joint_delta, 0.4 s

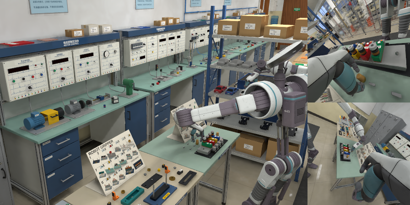R joints 108 74 -97 97 125 -72 -62, 597 -401 384, 0 0 -100, 17 99 0, 22, tips 24 29 133, 25 88 135, 9 54 92. L joints 73 48 -89 87 112 -63 -85, 593 198 39, -1 1 -100, 35 94 0, 25, tips 21 -27 153, 22 -90 155, 9 -55 93. Torso joints 559. Base. Camera -1104 1653 1169, 81 -49 -34, -52 -86 0

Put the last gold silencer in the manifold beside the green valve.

R499499499499500501499501t500500500i500500500m500499500 L492496499492499506493500t500500500i500500500m499501500 B500500500
